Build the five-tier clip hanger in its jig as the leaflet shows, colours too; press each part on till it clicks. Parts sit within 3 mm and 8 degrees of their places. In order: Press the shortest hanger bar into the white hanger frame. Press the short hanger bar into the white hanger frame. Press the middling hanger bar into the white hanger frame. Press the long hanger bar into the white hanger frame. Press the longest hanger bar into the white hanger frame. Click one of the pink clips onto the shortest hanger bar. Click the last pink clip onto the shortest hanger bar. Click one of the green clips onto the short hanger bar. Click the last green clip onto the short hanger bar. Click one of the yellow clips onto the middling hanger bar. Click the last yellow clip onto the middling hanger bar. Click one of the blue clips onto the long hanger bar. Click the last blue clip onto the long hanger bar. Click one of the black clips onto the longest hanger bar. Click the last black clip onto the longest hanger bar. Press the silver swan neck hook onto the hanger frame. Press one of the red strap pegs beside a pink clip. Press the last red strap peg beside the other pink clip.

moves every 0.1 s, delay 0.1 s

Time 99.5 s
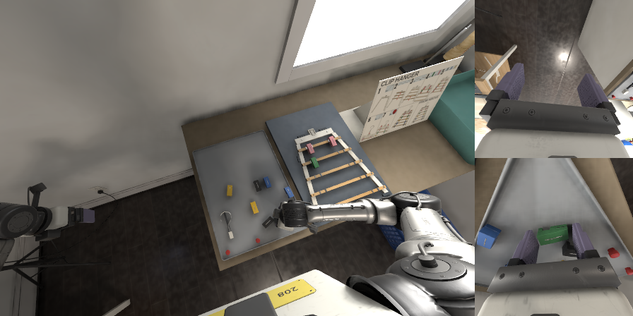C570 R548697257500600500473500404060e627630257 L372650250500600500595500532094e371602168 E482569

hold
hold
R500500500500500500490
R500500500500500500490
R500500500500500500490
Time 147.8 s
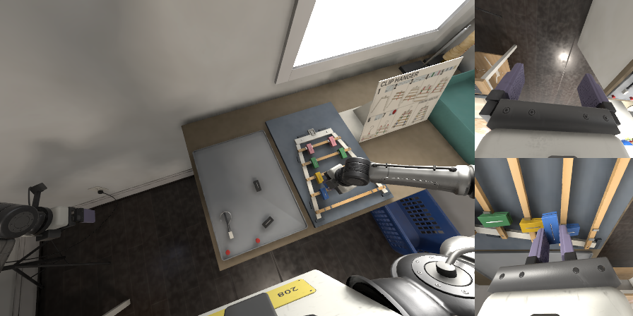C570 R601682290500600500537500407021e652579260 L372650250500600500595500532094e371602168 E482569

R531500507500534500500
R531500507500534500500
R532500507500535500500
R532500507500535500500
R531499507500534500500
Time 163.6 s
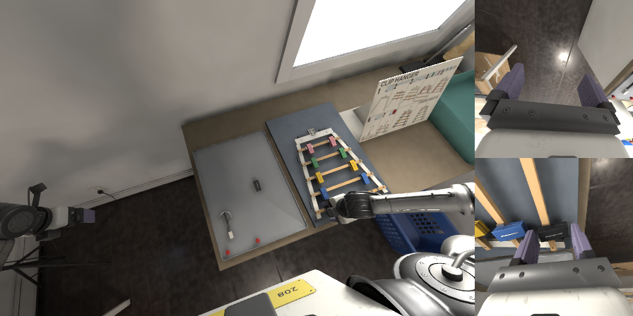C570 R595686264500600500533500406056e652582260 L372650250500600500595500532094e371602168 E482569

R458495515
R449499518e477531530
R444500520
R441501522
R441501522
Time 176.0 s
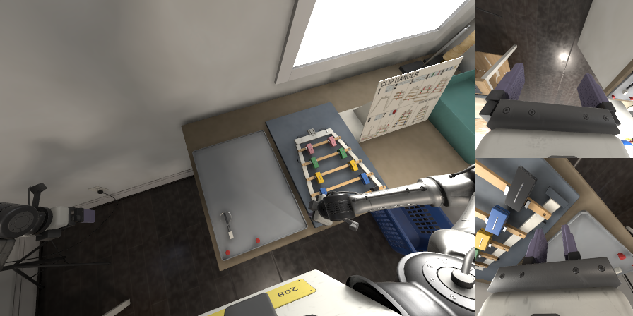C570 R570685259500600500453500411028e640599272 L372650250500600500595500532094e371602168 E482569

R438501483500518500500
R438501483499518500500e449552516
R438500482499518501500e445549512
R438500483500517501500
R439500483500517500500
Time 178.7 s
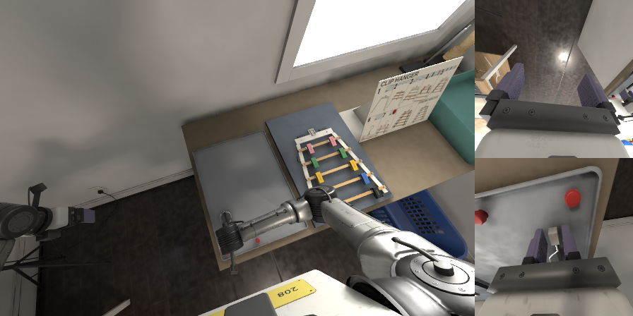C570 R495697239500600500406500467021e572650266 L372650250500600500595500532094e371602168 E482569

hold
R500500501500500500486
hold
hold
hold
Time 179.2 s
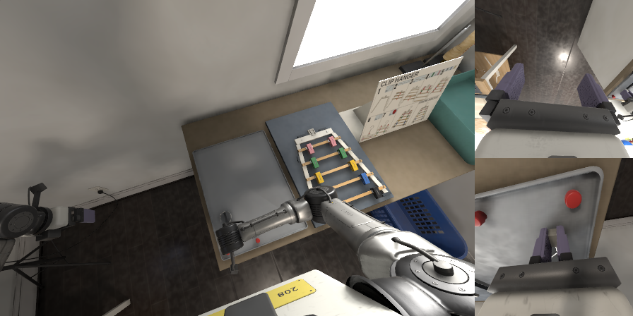C570 R495697239500600500406500467013e572650266 L372650250500600500595500532094e371602168 E482569

R500492500
R500484500
R502476503
R505473506e502494512
R513476515
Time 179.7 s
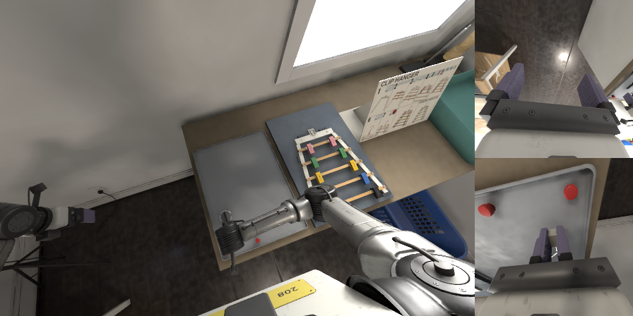C570 R496688240500600500406500467013e573649268 L372650250500600500595500532094e371602168 E482569

R521482525
R531489536
R538495543
R542499548e550472520
R543500549e550468517
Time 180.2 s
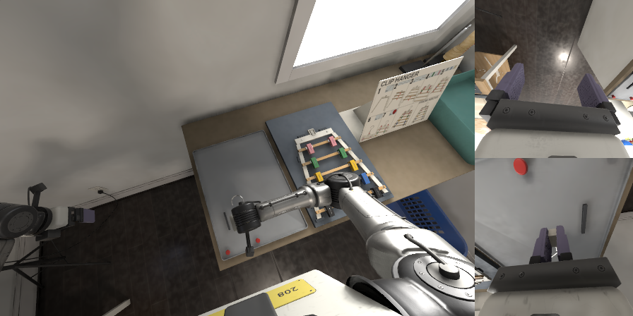C570 R512683258500600500406500467013e592639278 L372650250500600500595500532094e371602168 E482569

R542500549501500500500e548467513
R541500549
R542501549
R542500549
R542500549
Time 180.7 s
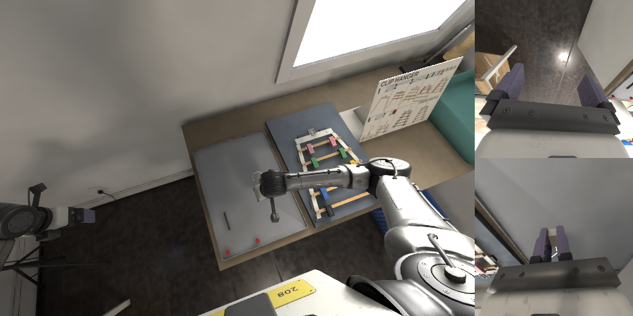C570 R536683287500600500406500467013e614622282 L372650250500600500595500532094e371602168 E482569

R542500549
R542500549
R542500549
R542500549e518475501
R542499549
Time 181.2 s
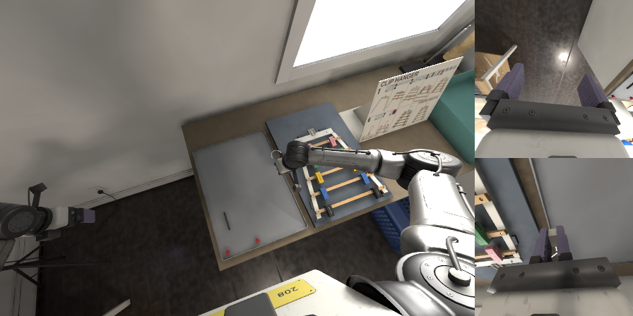C570 R558683312500600500406500467013e627608282 L372650250500600500595500532094e371602168 E482569

R542499549
R542500548
R542500549
R542500549
R541500549
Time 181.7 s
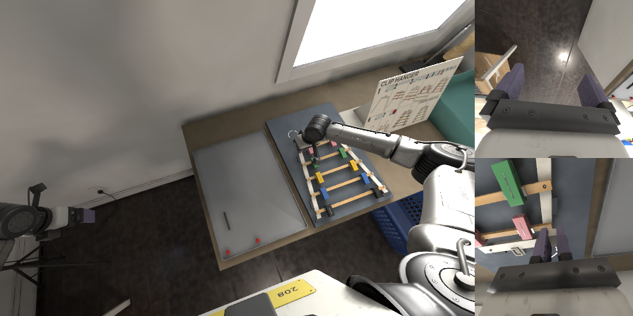C570 R578683336500600500406500467013e630602283 L372650250500600500595500532094e371602168 E482569

R540501547
R536503542
R530506535
R520509524
R511510513
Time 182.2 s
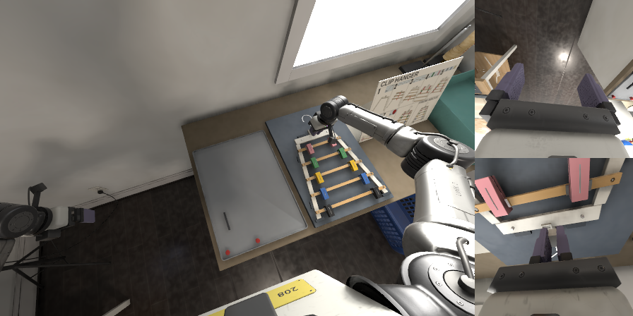C570 R595685356500600500406500467013e624604288 L372650250500600500595500532094e371602168 E482569

R504510505
R501508501
R500505500
R500503500
hold
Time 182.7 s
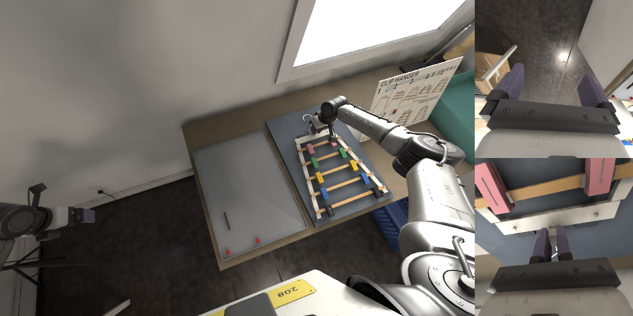C570 R596689357500600500406500467013e622606288 L372650250500600500595500532094e371602168 E482569

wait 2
R500501500
R499501500499500500500
hold
R499501501499500500500
R500502501
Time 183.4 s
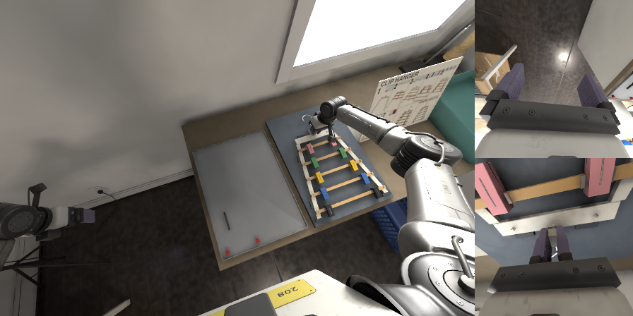C570 R595689357500600499406500467013e621606289 L372650250500600500595500532094e371602168 E482569

R500504501
R499506500
R499507500
R500508500
R500508500
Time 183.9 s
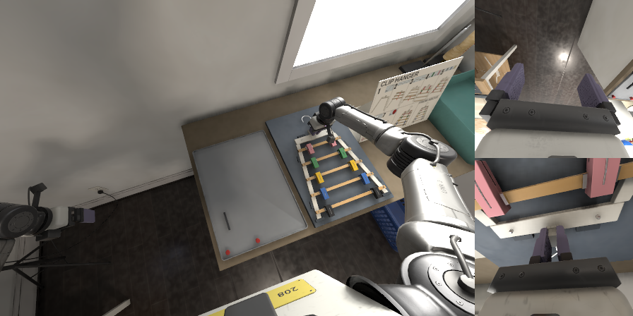C570 R595691357500600499406500467013e619608289 L372650250500600500595500532094e371602168 E482569

R500510500
R500512500500500499500
R500512500
hold
hold
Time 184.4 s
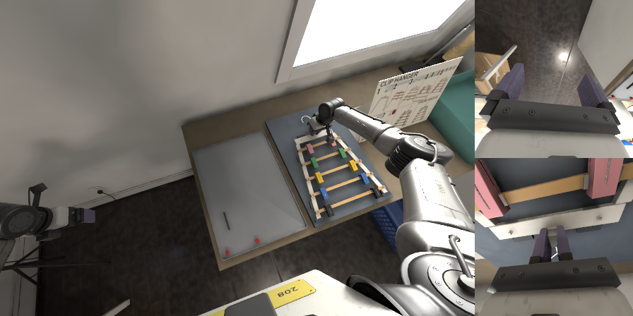C570 R595692357500600499406500467013e619608289 L372650250500600500595500532094e371602168 E482569

R500505499e498499503
R500500499
R500499500
hold
R500498500
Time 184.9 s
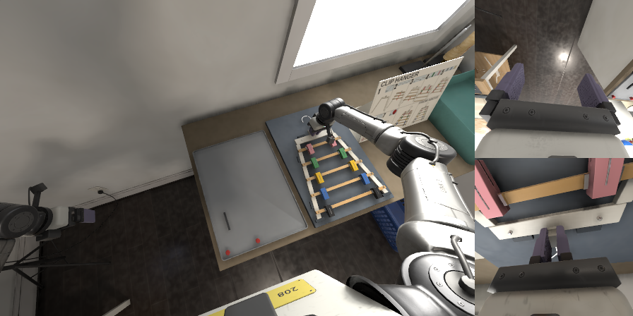C570 R595692357500600499406500467013e619607290 L372650250500600500595500532094e371602168 E482569

hold
hold
hold
hold
R500501500499500500510
R500502500499500500515
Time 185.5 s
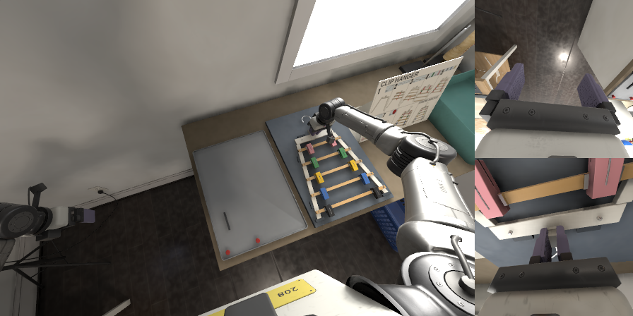C570 R595692357500600499406500467013e619607290 L372650250500600500595500532094e371602168 E482569

hold
hold
hold
hold
hold
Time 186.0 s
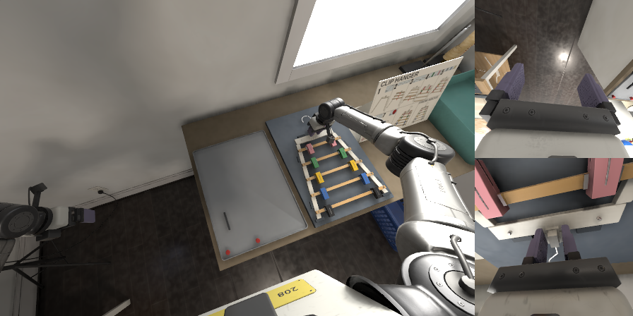C570 R595692357500600498406500467028e619607290 L372650250500600500595500532094e371602168 E482569

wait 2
R500492500
R499485498
R496483492
R489487482500500500504
R481493468
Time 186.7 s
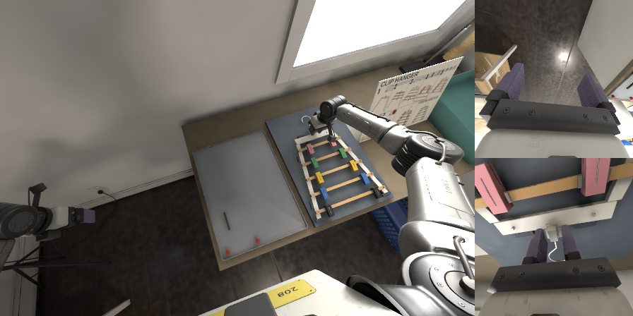C570 R594687355500600499406500467028e624604288 L372650250500600500595500532094e371602168 E482569

R474497456
R469500448
R466501444
R465501443
R465501443
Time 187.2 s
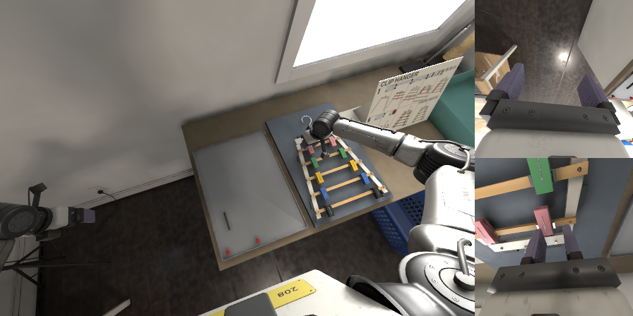C570 R580685331501600499406500467032e632602280 L372650250500600500595500532094e371602168 E482569

R465501443e503504494
R465501443
R465501443
R466501443500500500500
R465501443
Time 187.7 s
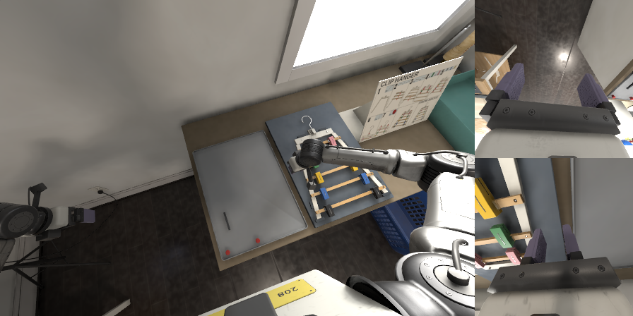C570 R560686298501600499406500467032e632607277 L372650250500600500595500532094e371602168 E482569

R465501444
R465501444
R466501443e479530496
R466500443500500501500e474533495
R466500444
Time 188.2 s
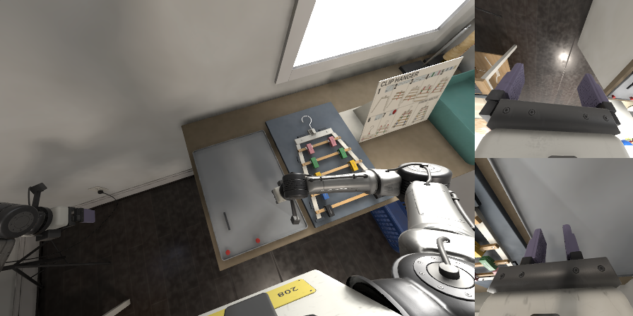C570 R544686271500600499406500467032e622622275 L372650250500600500595500532094e371602168 E482569

R465501443
R466502443
R468503448
R472505454
R479509465e472522484
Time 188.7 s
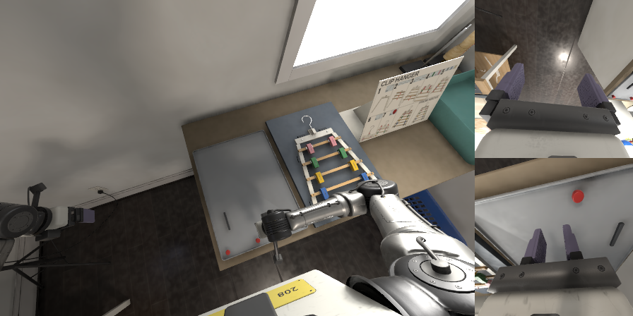C570 R527686243500600500406500467032e604642265 L372650250500600500595500532094e371602168 E482569

R486511477
R494511490
R499509497
R500506500
hold
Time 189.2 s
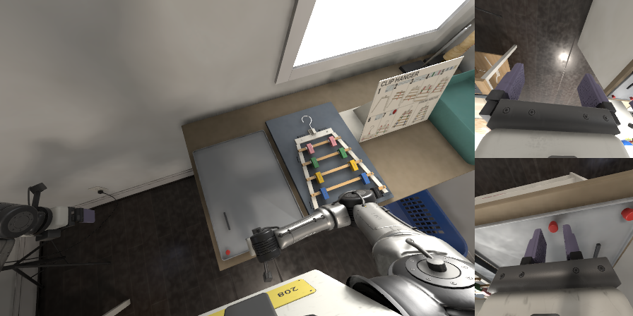C570 R522692235500600500406500467032e599646262 L372650250500600500595500532094e371602168 E482569

hold
R500500500501500500500
hold
hold
R501505500
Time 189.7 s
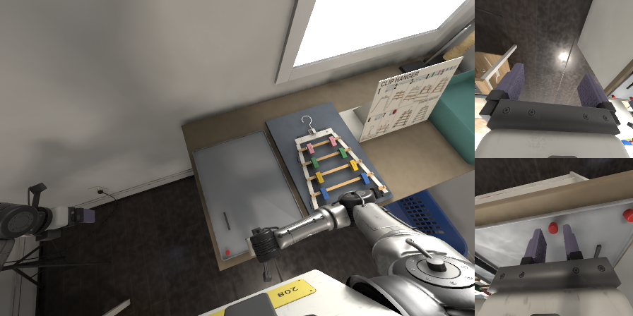C570 R522692235500600500406500467032e599646262 L372650250500600500595500532094e371602168 E482569

R501509501
R501512501
R500511501500500500487
R500508500
R500505500
